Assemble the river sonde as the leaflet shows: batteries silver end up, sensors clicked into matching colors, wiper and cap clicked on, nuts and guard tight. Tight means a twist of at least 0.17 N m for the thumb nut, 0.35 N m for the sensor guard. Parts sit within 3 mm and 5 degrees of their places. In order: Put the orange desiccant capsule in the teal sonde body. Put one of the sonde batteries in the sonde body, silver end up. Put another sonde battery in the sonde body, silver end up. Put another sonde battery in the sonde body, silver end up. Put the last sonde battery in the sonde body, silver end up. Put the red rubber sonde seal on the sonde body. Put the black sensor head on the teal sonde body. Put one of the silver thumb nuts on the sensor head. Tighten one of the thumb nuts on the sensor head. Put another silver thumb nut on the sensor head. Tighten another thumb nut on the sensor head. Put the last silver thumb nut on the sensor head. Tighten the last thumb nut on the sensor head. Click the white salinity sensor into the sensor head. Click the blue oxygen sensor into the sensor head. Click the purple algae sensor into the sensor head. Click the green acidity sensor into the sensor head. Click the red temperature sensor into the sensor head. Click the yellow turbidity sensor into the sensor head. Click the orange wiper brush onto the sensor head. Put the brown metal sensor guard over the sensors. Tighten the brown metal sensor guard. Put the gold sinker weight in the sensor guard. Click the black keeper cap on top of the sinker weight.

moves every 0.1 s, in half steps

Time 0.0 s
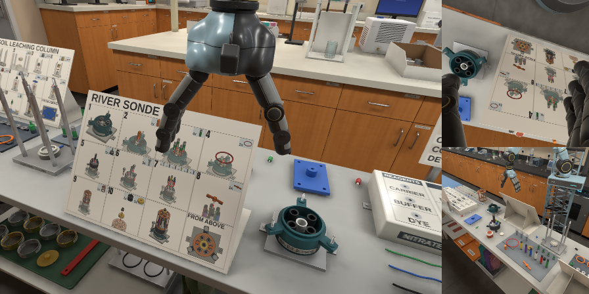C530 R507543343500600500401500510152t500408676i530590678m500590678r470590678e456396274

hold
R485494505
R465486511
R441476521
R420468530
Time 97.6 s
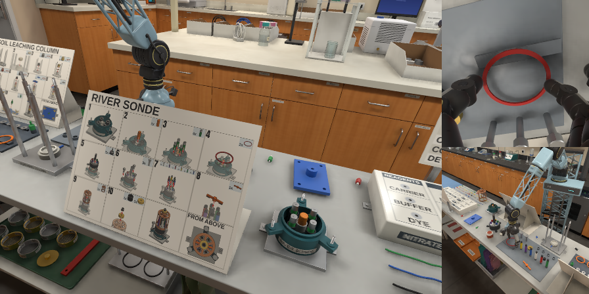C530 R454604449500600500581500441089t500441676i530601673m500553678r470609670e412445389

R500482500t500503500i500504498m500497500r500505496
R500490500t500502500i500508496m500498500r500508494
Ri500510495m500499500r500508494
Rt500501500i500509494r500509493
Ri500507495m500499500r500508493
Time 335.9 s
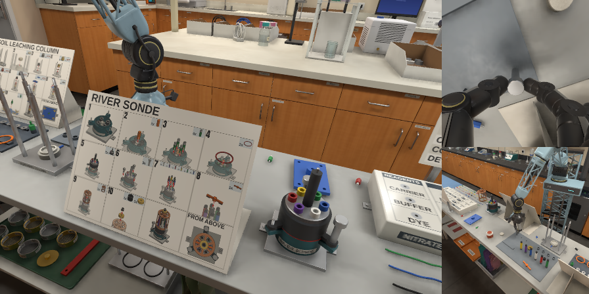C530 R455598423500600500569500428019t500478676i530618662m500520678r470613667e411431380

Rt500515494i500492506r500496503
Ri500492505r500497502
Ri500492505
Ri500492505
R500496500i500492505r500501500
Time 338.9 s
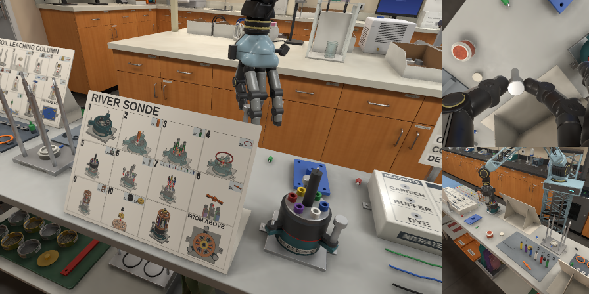C530 R524558414500600499541500409018t500479675i530595676m500520678r470595676e438425369

R580486432501518498500
R576486427501518498500
R569488423500516500500
R564488418500516500500
R559490416500516500500
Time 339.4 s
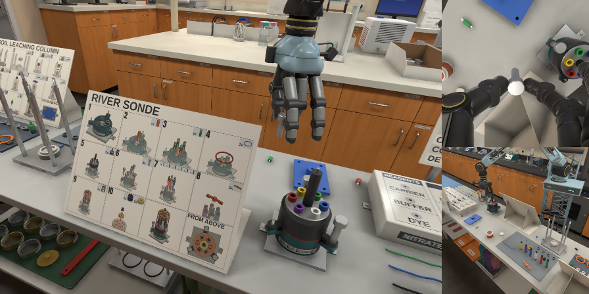C530 R545554392500600500525500403018t500479675i530595676m500520678r470595676e449424363

R551492413500516500500
R532494412500514500500
R511494411500510500500
R487496417
R473496424498502499500
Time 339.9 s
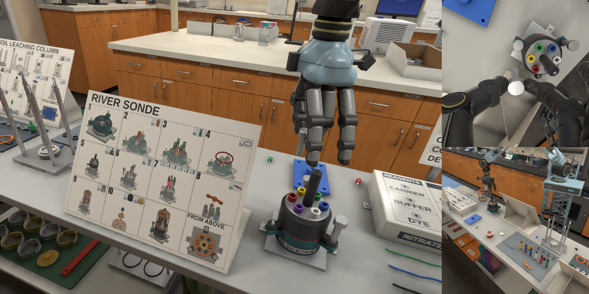C530 R549553370500600501516501401018t500479675i530595676m500520678r470595676e454419355

R463498426
R461498427
R462506430
R465516438
R473532456
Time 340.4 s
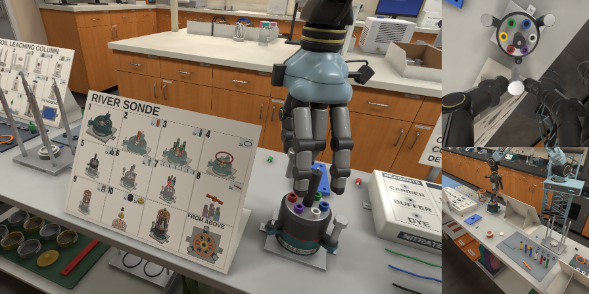C530 R539555352500600500516500401018t500479675i530595676m500521678r470595676e451411347

R480548474
R486554488
R489554495e518524518
R494548500e519524517
R496542500e519522512
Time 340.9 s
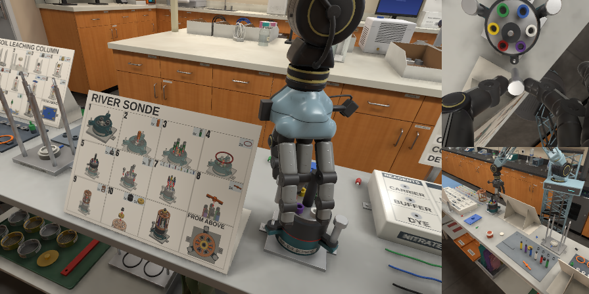C530 R536569350500600499516499401018t500479675i530595676m500520678r470595676e455415350

R498532499e514516508
R498520499e509510504
Re506504502
R500502500
hold
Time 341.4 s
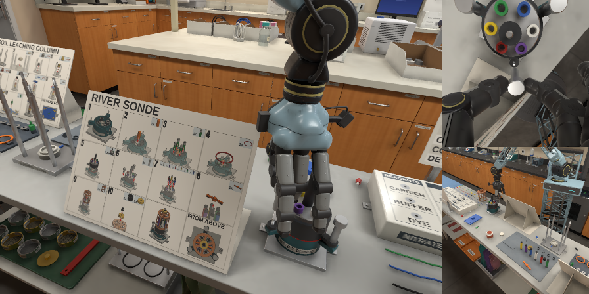C530 R536572350500600500516500401018t500479675i530595676m500520678r470595676e458418351

hold
R500500500
R500504500
R502508501
R501510503
R499510502
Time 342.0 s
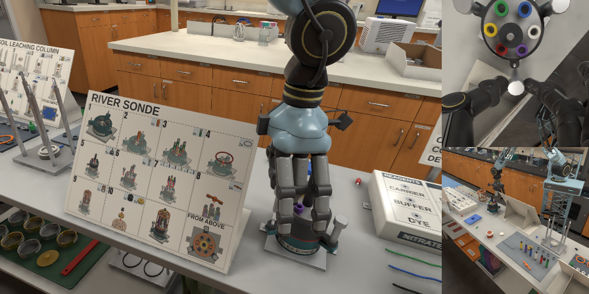C530 R536574350500600499516499401018t500479675i530595676m500520678r470595676e458419351

R499512502498500499500
R499512502
R499512502
R500510500
R502510501498500499500
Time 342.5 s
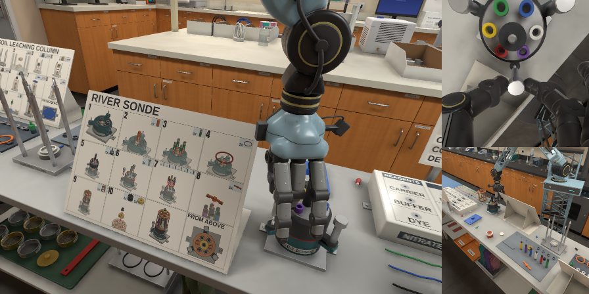C530 R536577350500600499516499401018t500479675i530595676m500520678r470595676e460421353

R501510503
R499510502
R500508500
R500506500
R500506500
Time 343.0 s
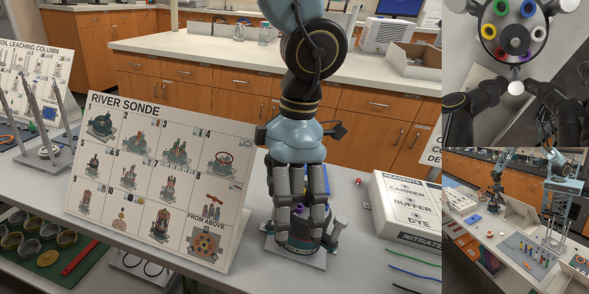C530 R536579351500600498516498401018t500479675i530595676m500520678r470595676e460422354

R500506500
R500506500
R500506500
R498506499
R500508500
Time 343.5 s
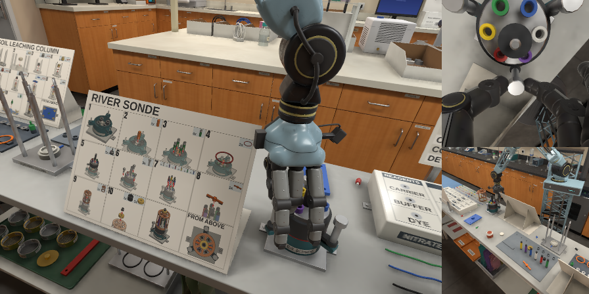C530 R536581351501600498516498401018t500479675i530595676m500520678r470595676e461423354

R500508500
R500506500
R500506500
R500506500
R500506500
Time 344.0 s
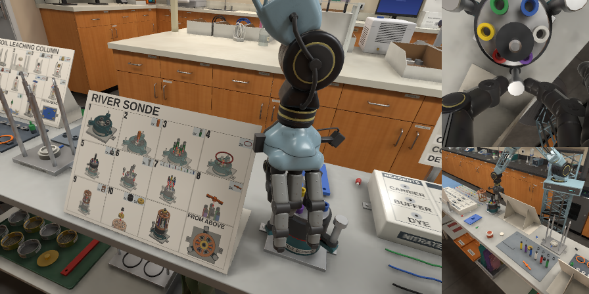C530 R536583350500600498516498401018t500479675i530595676m500521678r470595676e462424355

R500500500
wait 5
R502500501t500509497m500484494
Rt500502499m500496499
Rt500499500m500501500
hold
Rt500499500
Rm500500499
Rt500497500m500503500
Rt500497500m500503500
hold
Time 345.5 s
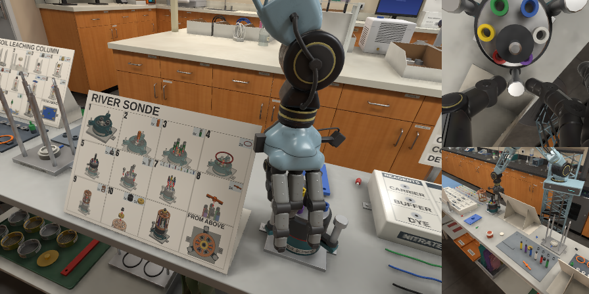C530 R537583351501600498516498401026t500475676i530595676m500525678r470595676e462424355

Rt500498500i500514493m500501500r500514493
R498498499500498500500i500517491r500517491
R498496499504490502500i500517490r500517490
R499494497504482502500t500499500i500516489r500516489
R500496496504476502500i500513490r500513490
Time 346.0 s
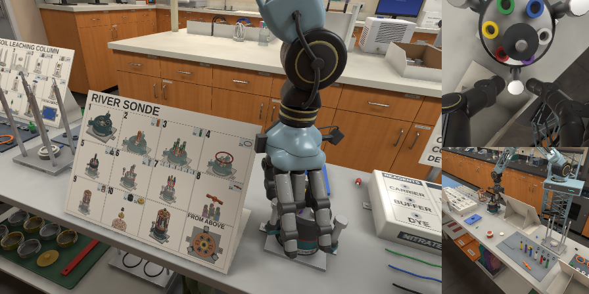C530 R536582350500600499524499403029t500473676i530618663m500526678r470618663e463423352

R498498499502472501500i500509493r500509493
R498500499500468500500
R501498498500468500500i500502498r500502498
R500500500500468500500
R500500500500468500500i500501499
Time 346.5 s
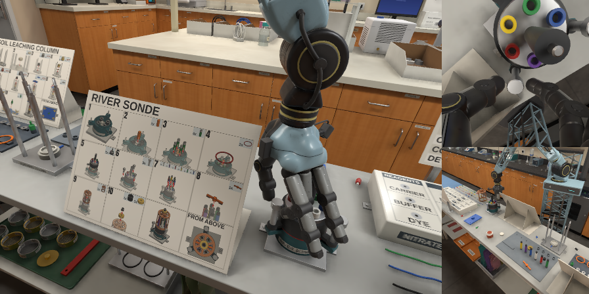C530 R536582350500600500548500413030t500473676i530622659m500526678r470624658e466421348

R498500499500468500500i500504496r500501499
R500500500500472500500i500504496
R500500500500484500500
hold
Ri500503497
Ri500503497
Rt500502500m500498500
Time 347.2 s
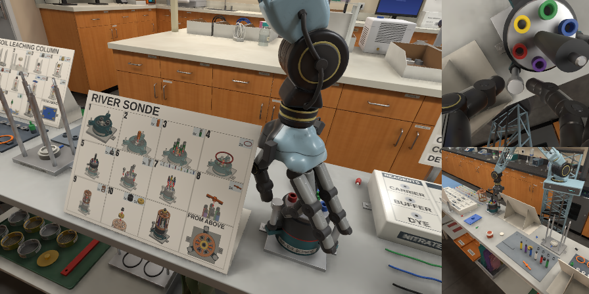C530 R536582350500600500564500423030t500473676i530621660m500526678r470624657e467420346

Rt500505500m500494500
Rt500509500m500491500
Rt500504500m500495500
Rt500501500m500498499
Rt500505498i500502498m500490496r500497503
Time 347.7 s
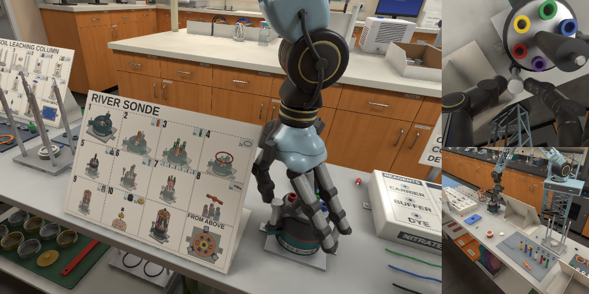C530 R536582350500600500564500423021t500477676i530621660m500521678r470624657e467420346

Rt500510496i500498502m500483493r500493506
Rt500513495i500494505m500479492r500493506
R498498499500506500500i500493506m500480492r500492506
R498498499500526500500t500513495i500492506m500480492r500492506
R500498500500544500500i500494504r500492506
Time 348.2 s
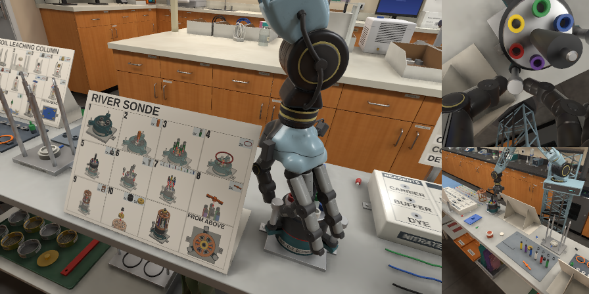C530 R536582350500600500554500416019t500478675i530612668m500520678r470613666e466420346

R500498500500552500500i500495503r500492505
R498498499500552500500i500496503r500492505
R500498500500554500500i500494503r500492505
R500498500500554500500i500496503r500492505
R500498500500552500500i500500499r500494503
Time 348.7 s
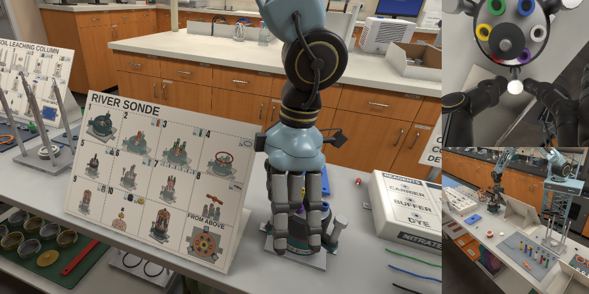C530 R536582350500600500508500400019t500478675i530602674m500520678r470601674e463423353

R498498499500552500500
R500498500500552500500
R500498500500552500500i500505497r500497501
R500498500500552500500
R500498500500546500500
